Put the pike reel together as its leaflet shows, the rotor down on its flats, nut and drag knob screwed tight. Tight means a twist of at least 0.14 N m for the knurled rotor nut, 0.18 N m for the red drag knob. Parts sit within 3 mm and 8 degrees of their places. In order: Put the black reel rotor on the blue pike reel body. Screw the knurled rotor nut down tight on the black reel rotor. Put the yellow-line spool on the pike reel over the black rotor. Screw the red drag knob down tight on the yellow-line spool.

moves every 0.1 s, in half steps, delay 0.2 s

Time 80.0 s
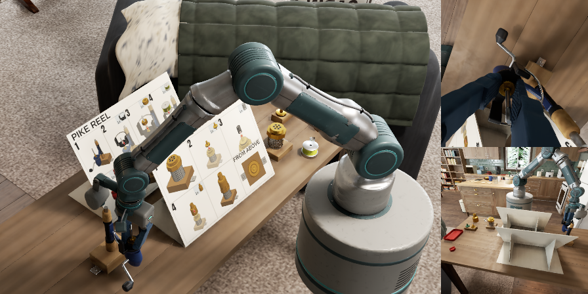C541 R455819518490599505412489547022e532692529

R503498505500530500500
R506498506500536500500
R506498505501536502500
R504498505502528499500
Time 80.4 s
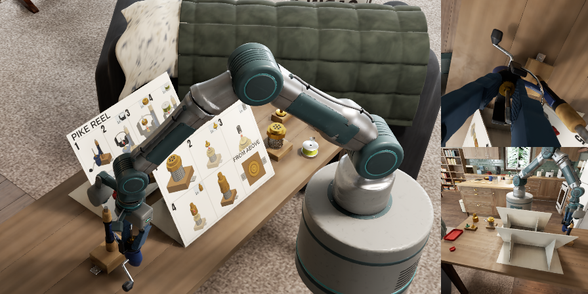C541 R455819518491599506420489559022e531692528

R504498504500520500500
R504498504500514500500
R503498503501512501500
R503498503500512500500
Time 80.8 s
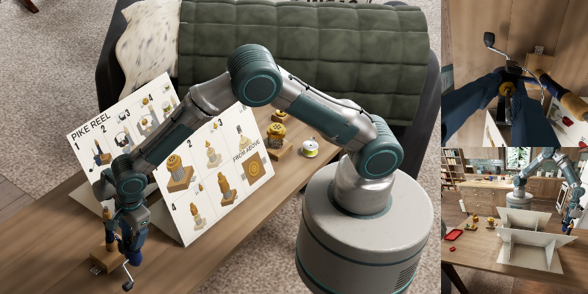C541 R456819519493599508433489574022e531692528

R503498503500512500500
hold
R503498502
hold
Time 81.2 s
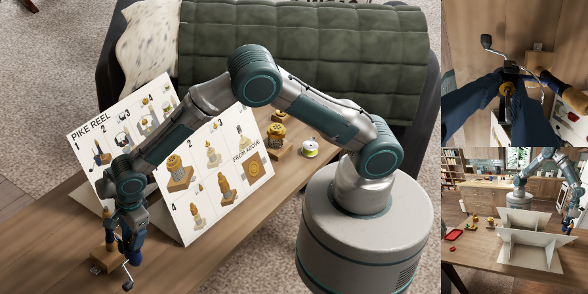C541 R456819519493599509440489579022e531693528

hold
R503496500
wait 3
R503496500500500500514
R503496500500500500509
hold
hold
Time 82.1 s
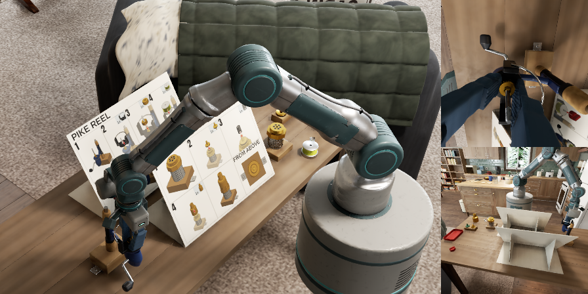C541 R456819519493599509440489580022e531693528

R501498498500482500500
R495496496502436501500
R492496491502394501500
R493498487500376500500
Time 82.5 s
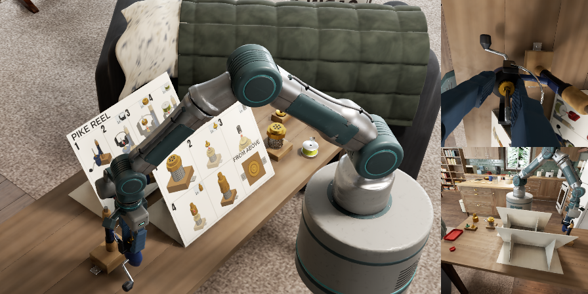C541 R456819519493599508437489577031e531693528

R497500488500392500484
R502498493498436501500
R506498497498482500478
R504498502500516500500
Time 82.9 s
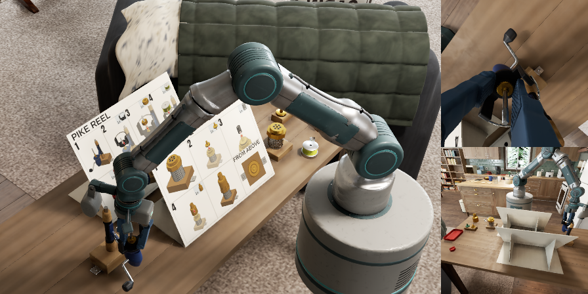C541 R454819517489599502402489513031e532692529

R500498504500532500500
R500498506500538502500
R501498506500538502500
R501498506500538500500
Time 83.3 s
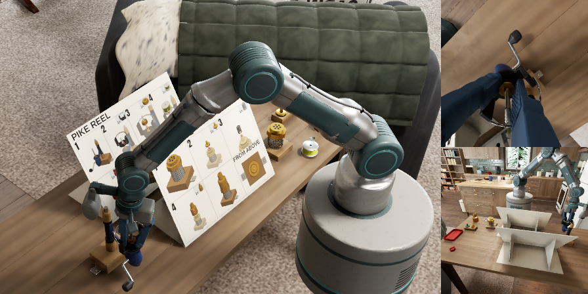C541 R455819517489599502402489514022e532692529

R502498506500538500500
R502498506501538502500
R502498506501536502500
R504498503500526500500
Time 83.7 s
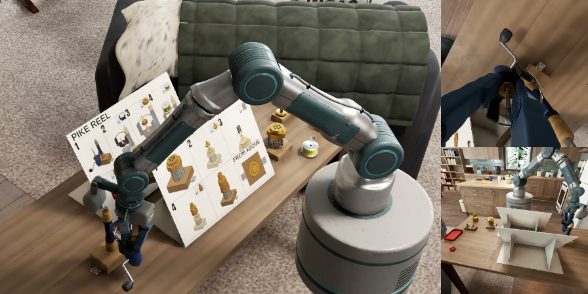C541 R455819517490599504408489538022e532692529

R502498503500518500500
R502498503501514502500
R502498503501514502500
R502498503500514500500
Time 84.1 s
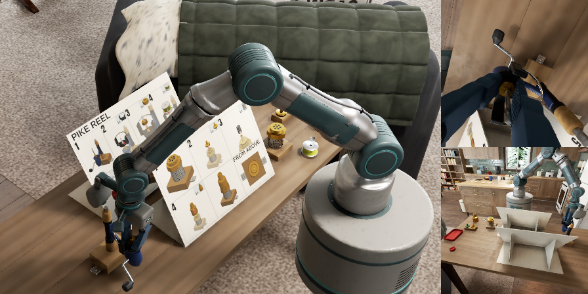C541 R455819518491599506417489554022e531692528

R502498503500518500500
R505498504500526500500
R505498503500530500500
R505498503501526502500
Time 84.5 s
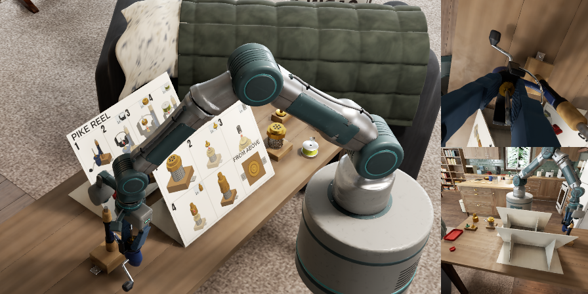C541 R455819518491599507422489562022e531692528

R506498503503518500500
R506498503500514500500
R504498504500512500500
R505498504500512500500
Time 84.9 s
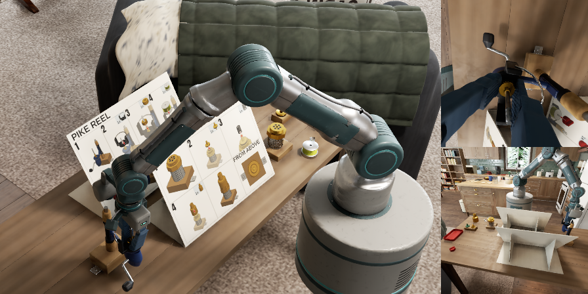C541 R456819519492599508434489574022e531693528

R505498504500512500500
hold
hold
R503496500
